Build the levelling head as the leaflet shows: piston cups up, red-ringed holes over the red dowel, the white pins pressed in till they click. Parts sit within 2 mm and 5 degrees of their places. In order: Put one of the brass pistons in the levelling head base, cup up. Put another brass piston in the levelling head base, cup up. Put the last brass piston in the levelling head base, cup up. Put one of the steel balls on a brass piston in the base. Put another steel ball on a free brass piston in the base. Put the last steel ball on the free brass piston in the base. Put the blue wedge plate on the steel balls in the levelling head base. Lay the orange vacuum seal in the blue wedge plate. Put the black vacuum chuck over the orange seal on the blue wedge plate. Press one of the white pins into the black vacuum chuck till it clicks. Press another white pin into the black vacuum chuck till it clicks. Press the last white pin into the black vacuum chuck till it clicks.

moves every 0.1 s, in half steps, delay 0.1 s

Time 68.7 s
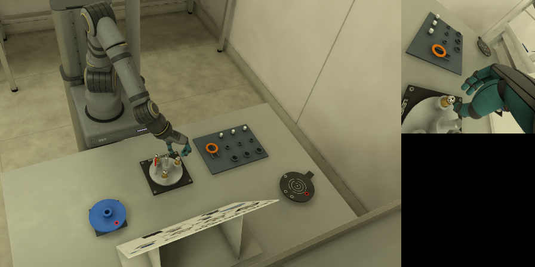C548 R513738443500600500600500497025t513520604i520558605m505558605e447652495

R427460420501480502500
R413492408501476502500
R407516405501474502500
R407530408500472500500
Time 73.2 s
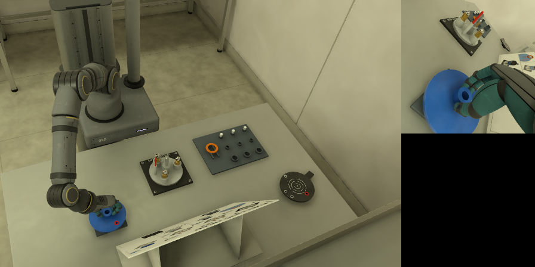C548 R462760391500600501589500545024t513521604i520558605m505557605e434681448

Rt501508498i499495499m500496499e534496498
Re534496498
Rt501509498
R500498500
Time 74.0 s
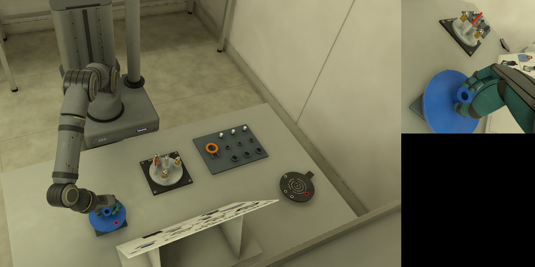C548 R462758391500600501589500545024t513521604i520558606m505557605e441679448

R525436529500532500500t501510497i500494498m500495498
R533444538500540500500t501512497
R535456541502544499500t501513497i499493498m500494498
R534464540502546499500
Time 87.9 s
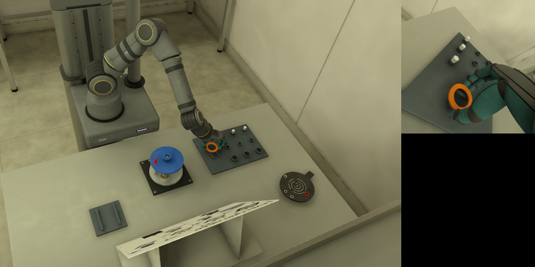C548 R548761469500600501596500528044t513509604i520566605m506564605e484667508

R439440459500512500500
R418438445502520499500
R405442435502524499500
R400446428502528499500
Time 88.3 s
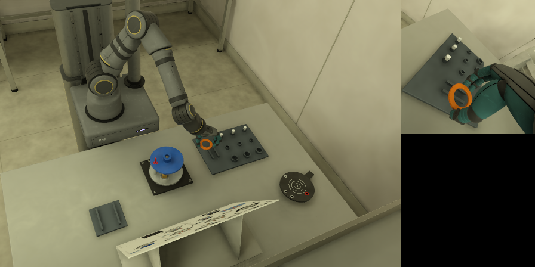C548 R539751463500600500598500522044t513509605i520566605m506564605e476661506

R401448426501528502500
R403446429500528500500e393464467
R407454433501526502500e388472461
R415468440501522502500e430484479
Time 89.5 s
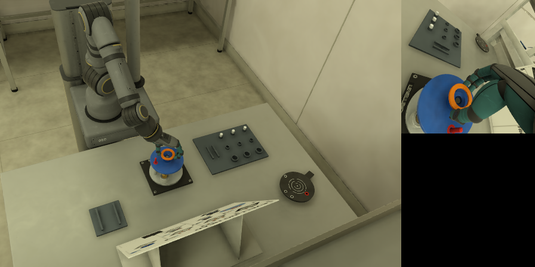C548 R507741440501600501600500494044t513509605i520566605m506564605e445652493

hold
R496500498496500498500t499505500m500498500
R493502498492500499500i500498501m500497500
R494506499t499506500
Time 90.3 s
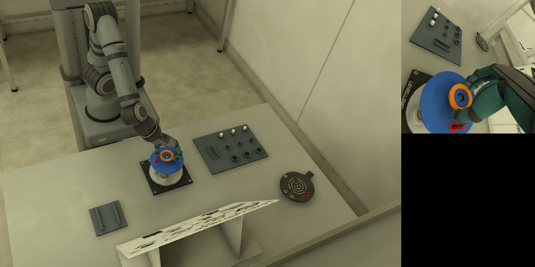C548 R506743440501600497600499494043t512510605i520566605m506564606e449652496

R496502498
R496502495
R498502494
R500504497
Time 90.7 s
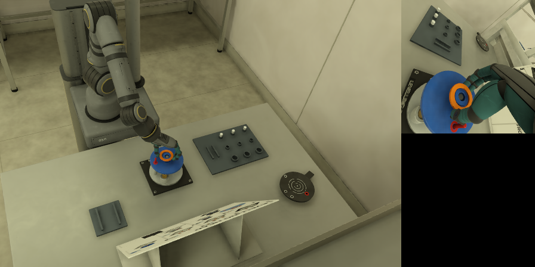C548 R505743440501600498600499494043t512510604i520566605m506564606e448652495

R502504499
R500504503
hold
R497504502
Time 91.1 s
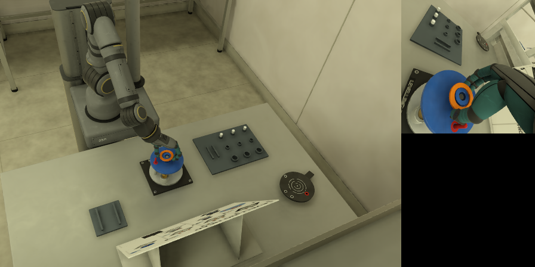C548 R506743440501600497600499494042t513510604i520566605m506563606e447652495

R497508500t500505500i500497500m500497499
R498510497t500504500i500497500m500497499
R500510497
R499506498m500498500
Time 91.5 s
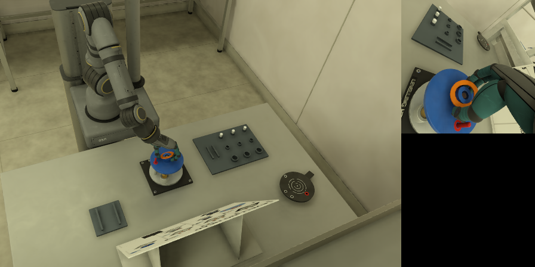C548 R505745440501600498600499494034t513514604i520562605m506560605e444652492

Ri500498500
Rt501503500m500498500
Rt501503500i500498500
Rt501504500i500498500m500497500
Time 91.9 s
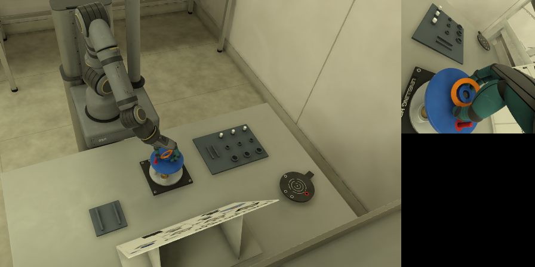C548 R505746440501600497600499494033t513515604i520561605m506560605e444652491

Ri500497500
hold
hold
Rm500497499
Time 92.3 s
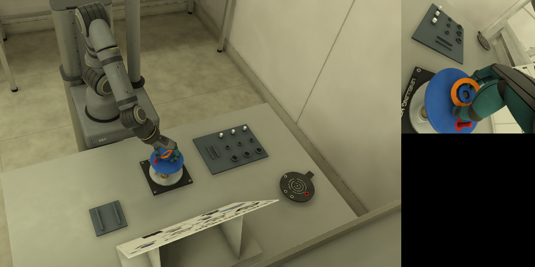C548 R505745440501600497600499494032t513515604i520561605m506559605e444652492

hold
hold
Rt501504500
hold
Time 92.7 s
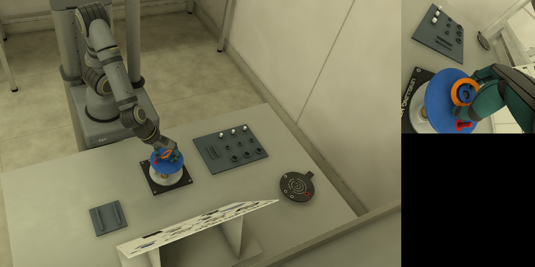C548 R505746440501600497600499494032t513515604i520561605m506559605e444652491

hold
hold
hold
hold
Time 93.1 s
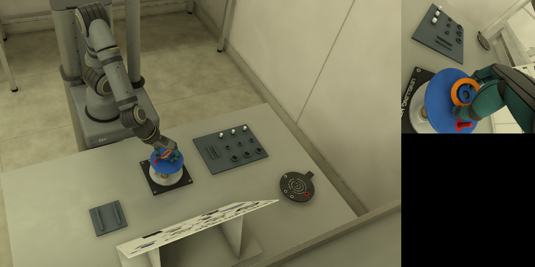C548 R505746440501600497600499494032t513515605i520561605m506559605e444652491

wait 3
Rt501503500i500499500m500498500
Rt500501500m500499500
Rt500499500i500501500m500501500
Rt500498500i500502500m500501500
Rt500498500i500502500m500502500
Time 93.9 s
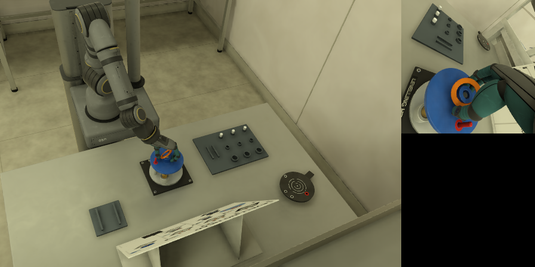C548 R505746440501600497600499494034t512514605i520562606m506560605e444652492

Rt500497500i500503500m500503500
Rt500494500i500506500m500509500
Rt500489500i500511500m500513500
Ri500512500m500513500
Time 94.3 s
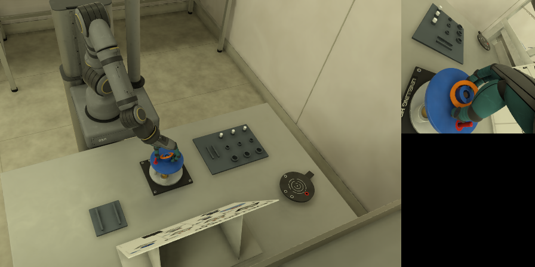C548 R505746440501600498600499494040t512511605i520565606m506564605e444652492

hold
hold
hold
hold
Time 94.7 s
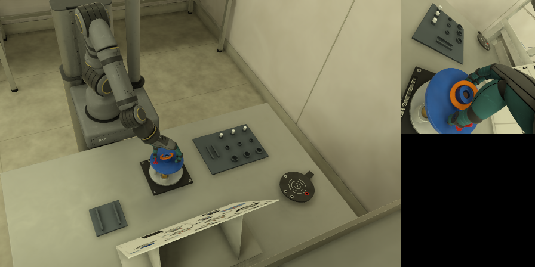C548 R505746440501600497600499494062t512502605i520577606m506576605e444652492

R499496498
R500490500
R500482500
R503476500
R503468500
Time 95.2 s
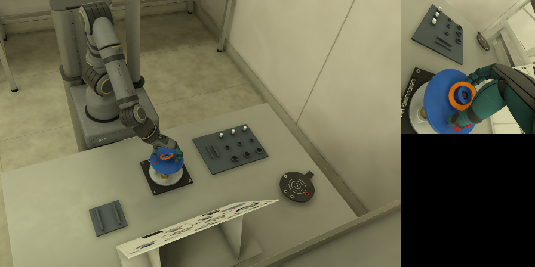C548 R505744440501600498600499494062t512502605i520577606m506577605e447652495

R501464502
R501474502
hold
hold
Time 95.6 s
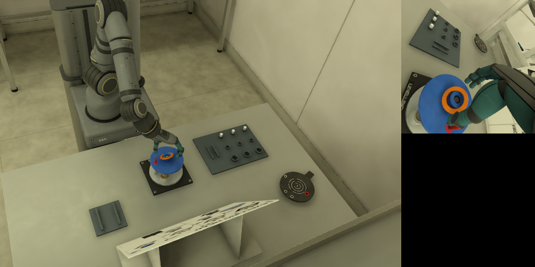C548 R506739441501600497600499494062t512502605i520577606m506577605e455653504

hold
R497490500497492500500t500502500i500498500m500498500
R497482500494482499500t501504500i500499500e509502511
R497482502490470500500t501516500i499493500m500492499e502500503
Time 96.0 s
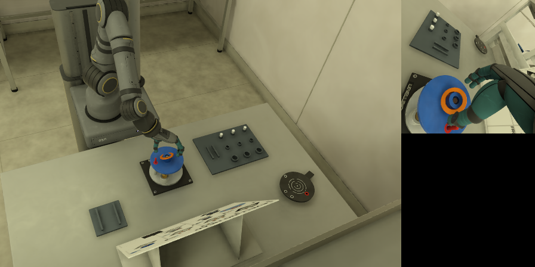C548 R505737441501600496600499497061t512502605i520576606m506576605e456653504

R497490502487464500500t500502500i500499500m500499500e493498491
R495496504487460500500t500513499i500492500m500493499
R495500504487460500500t500493500i500502500m500503501
R497500505487460500500i500502500m500502500
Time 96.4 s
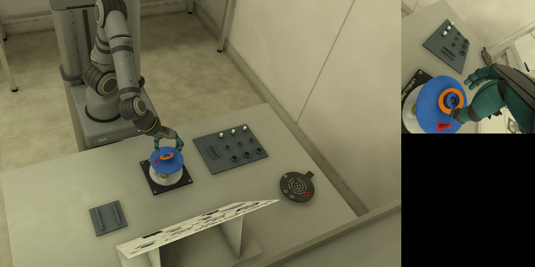C548 R505736441503599488598500522045t513513605i520570606m506570605e454653502

R497502505486460498500m500504500
R495502504484460500500
R497502502486460501500
R497502502486460501500
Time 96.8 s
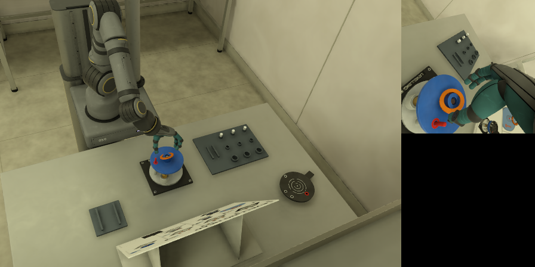C548 R504736442507598480589503545057t513504605i520574606m506574605e450652499

R497502502487460500500
R497504502487460500500
R497504502487460500500
R497506502487460500500
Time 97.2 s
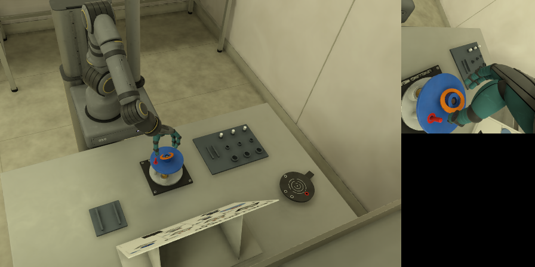C548 R504737442512596475577507564057t513504605i520574606m506574605e447652495

R496506501487460500500
R496510501487466500500e474504470
R497514500490474500500e475506471
hold
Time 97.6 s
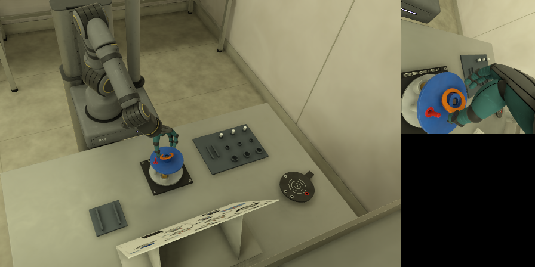C548 R504738442518594471560512579057t513504605i520574606m506574605e443653490

hold
hold
hold
R502508496498500501500
R505518493
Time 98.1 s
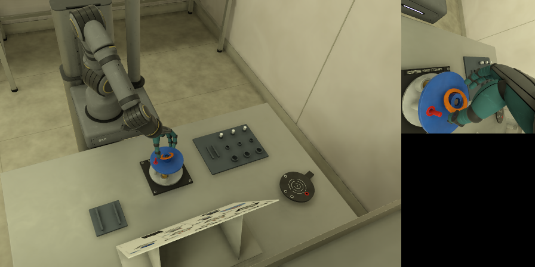C548 R504739442519594470557514581057t513504605i520574606m506574605e441653488

R505522493498500501500
R505518493
R503514495
R502510496
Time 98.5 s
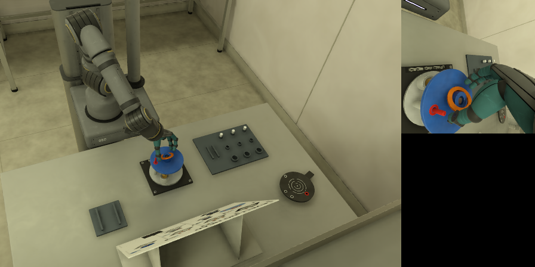C548 R505743441519593470557515581057t513504605i520574606m506574605e438655482

R500506497
hold
hold
hold
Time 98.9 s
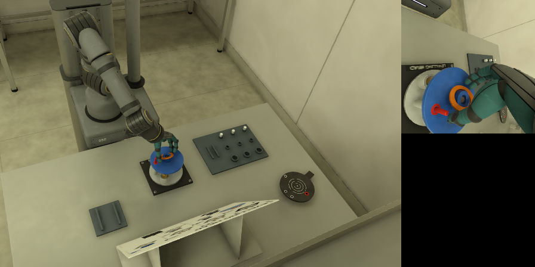C548 R505744441519593469557515581057t513504605i520574606m506574605e438655481

Rt500503499i500496499m500495500
hold
Rt500503500i500496500m500495500
Rt500505500i500494500m500495500
Rt500505500m500495500
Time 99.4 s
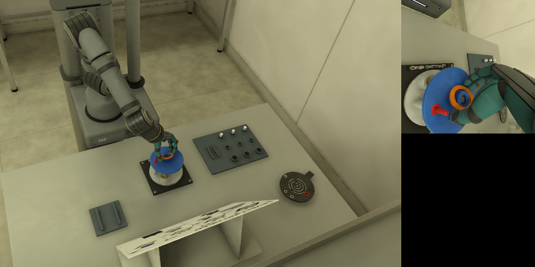C548 R505744441519593469557515581048t513508605i520569605m506568605e438655481

Ri500495500m500495500
Rt499500500i501500500m499500500
Rt500503500i500499500m500499500
hold
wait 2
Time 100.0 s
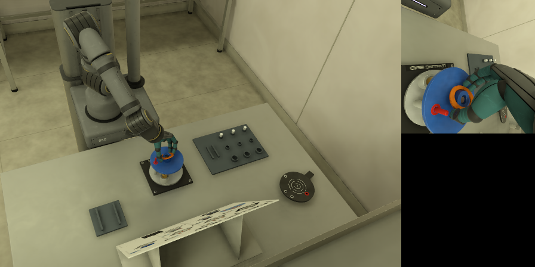C548 R505744441519593469557515581044t513510604i520566605m505567605e438655481

R500498497
R500492497
R500480497m500498499
R502474496508502504500
R503478495520506510500
R505486491532510515500
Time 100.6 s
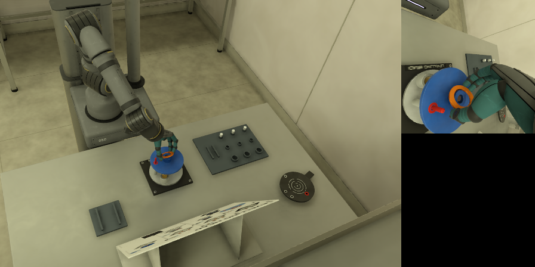C548 R505741441518594470557515581044t513510605i520566605m506567605e438655482

R504494489539510520500
R503498490540512522500
R501500492540512522500
R501502492542512521500
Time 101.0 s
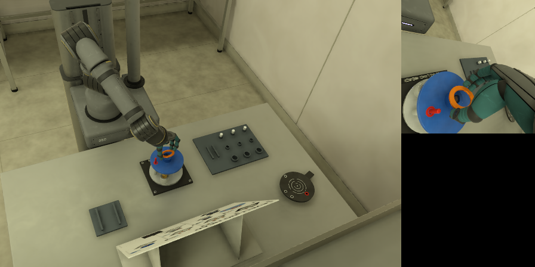C548 R506739440506599491561504579044t513510605i520566605m506567605e438660471

R502504493542512521500
R502506493536510517500
R502510493527508515500
R502510496516504508500
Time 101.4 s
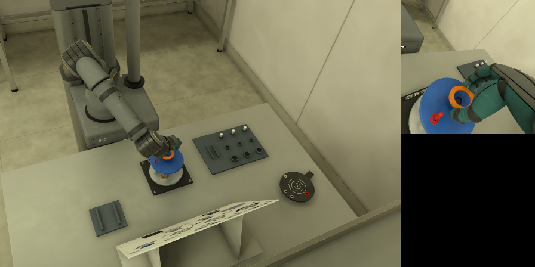C548 R506740439493598518567491573044t513510605i520566605m506567605e441668458

R502508499508502504500
R500502500
hold
hold
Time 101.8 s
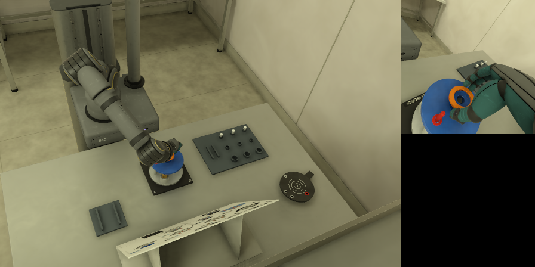C548 R506741439490597523569489572044t513510605i520566605m506567605e441670456

R500500500504500505500t500505500i500498500m500498500
R501502502506500508500m500497500
R501506502i500497500
R500508500502500503500
R498506501m500496500
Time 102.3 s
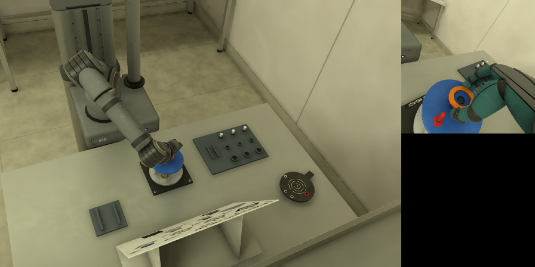C548 R506742440487596526569490572043t513511605i520565605m506567605e442671455

R497504500
hold
R498502497
R502502496
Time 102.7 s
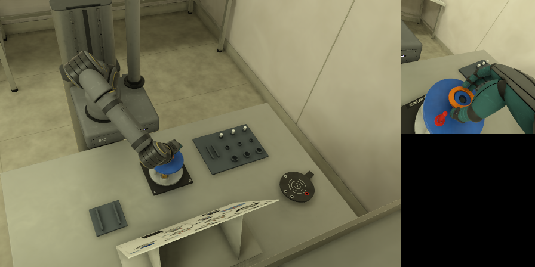C548 R506743440487596526569490572042t513511605i520564605m506567606e443671455

hold
R503500500
R500498503
R498500504
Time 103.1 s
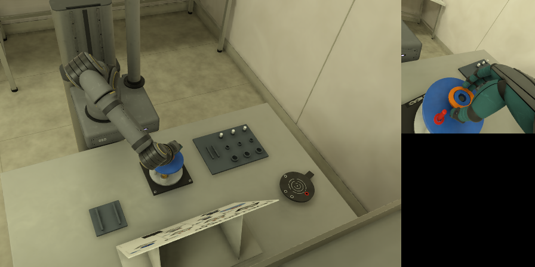C548 R506743439487596526569490572042t513511605i520563605m506567606e443671455

R496502501
R497506500
R499508498
R499510498
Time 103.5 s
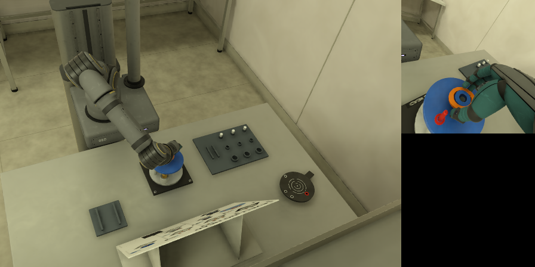C548 R506744440487596526569490572042t513511605i520563605m506567606e443672455

R499510498
Rt500506500i500499500m500495499
Rt500504500
Ri500498500m500495499
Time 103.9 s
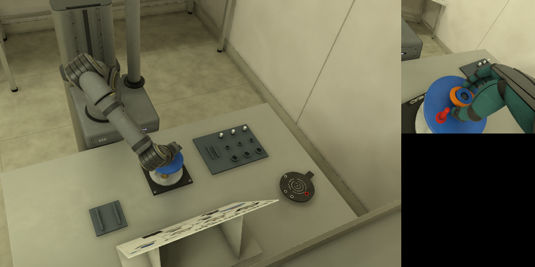C548 R506745439487596526569490572039t513513605i520563605m505566606e443672454

Rt499504500i500498500
Rm500495499
Rt499503500m500496499
Rt500501500i500499500m500499500
Rt500499500i500501500m500501500
R499500498t500498500i500502500m500502500
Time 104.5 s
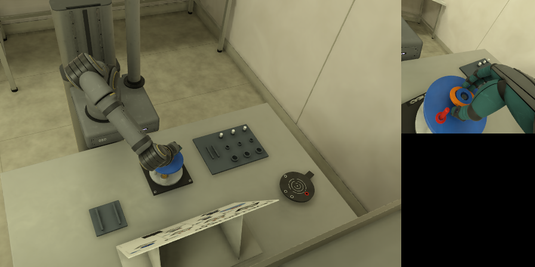C548 R506745439487596526569490572038t513514605i520562605m505566606e443672454

Rt500497500i500503500m500502500
Rt500496500i500503500m500502500
Rt500493500i500507500m500505500
Rt499486499i500512500m500509499
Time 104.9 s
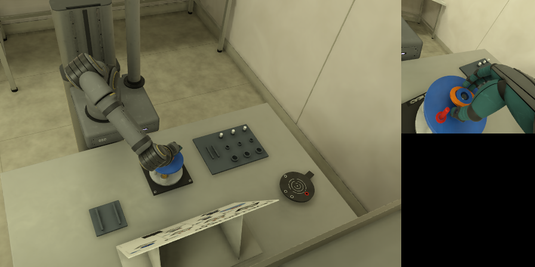C548 R506745439487596526569490572042t514512605i520565605m506568606e443672454

Rt499485499
Rt499487499
Rt499491499m500502500
Rt499495499
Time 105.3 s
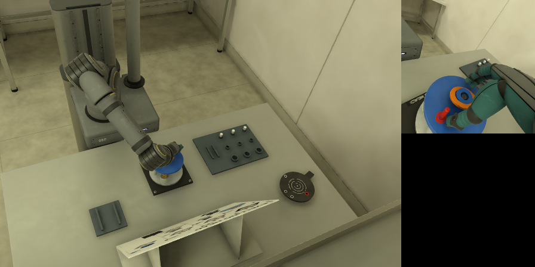C548 R506745439487596526569490572066t513498604i520576605m506577605e443672454

Rt499498499
R500496500t499501500
R500492500t499502500
R500482500t500504501
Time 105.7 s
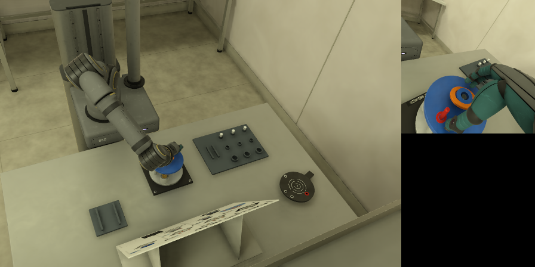C548 R506745439487596526569490572068t512496604i520577605m506577605e443672454

R500474500t500505501
R499466498
R497464500t500503500
R497474500
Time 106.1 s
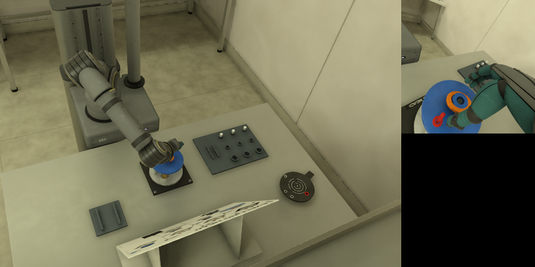C548 R506739439487596526569490572063t512501604i520577605m506577605e442670456

hold
hold
hold
R500490500494510499500t500503500i500498500m500497500
R500482500489518499500t500508500i500497500
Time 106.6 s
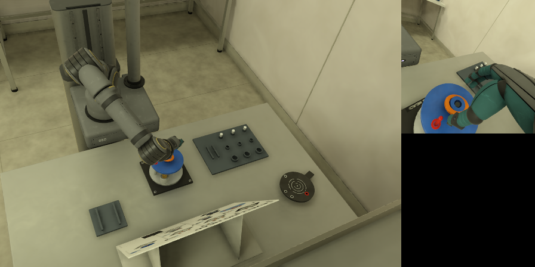C548 R506738439487596526569490572063t512502604i520577605m506577605e442669457

R500480503480528498500t500503500i500498500m500498500
R501488507476534496500m500499500
R499496508475538497500t500498500
R499500508475538497500
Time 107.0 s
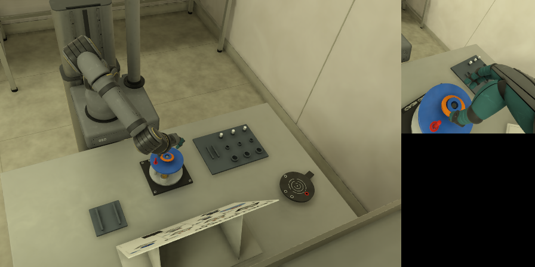C548 R506735440492598516581497559056t512506604i520574605m506575605e440660469

R499502508475538497500
R501502507473538495500
R501504507473538495500
R501504507473538498500
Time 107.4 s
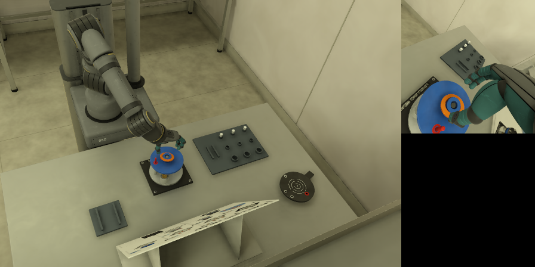C548 R506735442497600501592502538057t512505604i520574605m506574605e443654486

R499506506473538498500
R499508506475538497500
R500508503473538495500
R500506503473538495500
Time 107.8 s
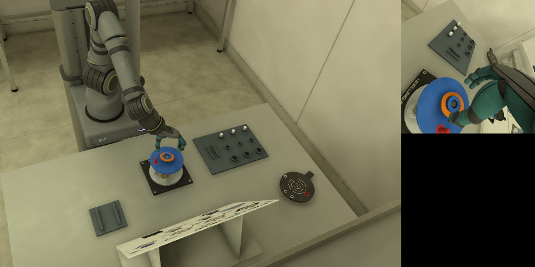C548 R507737443497599486599505514057t512505604i520574605m506574605e452653506

R500508500478532497500
R500512500483524498500
R499512498489514499500
hold
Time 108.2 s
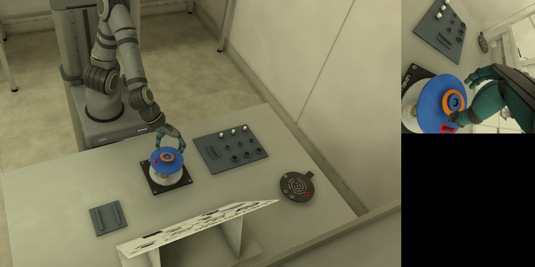C548 R507738443495597474600504496057t512505604i520574605m506574605e455654515

hold
hold
R499510493506500501500
R497518487507502502500
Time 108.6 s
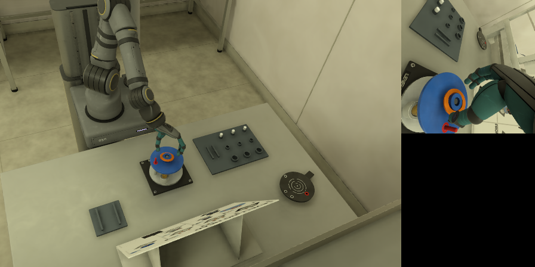C548 R507739443494596472600504493057t512505604i520574605m506574605e455655517

R497522487507502502500
R499518488
R499514493
R497512492
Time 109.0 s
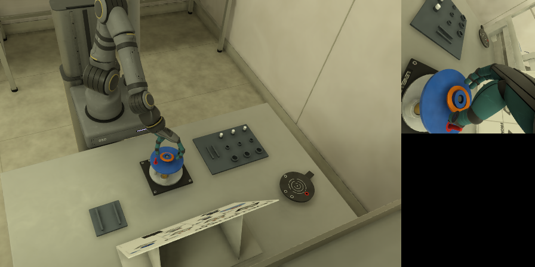C548 R506742441493597475600505493057t512505604i520574605m506574605e454653510

hold
hold
hold
Rt500504500i500497500m500497500
Rt500506500i500495500m500495500
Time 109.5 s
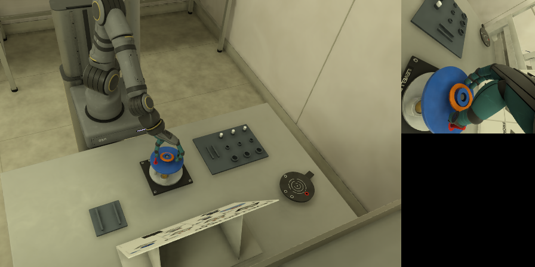C548 R506744440493597475600505492057t512505604i520574605m506574605e453653507

Ri500495500m500495500
Rt500505500i500495500m500495500
Rt500505500i500495500m500495500
Rt500499500i500495500m500495500
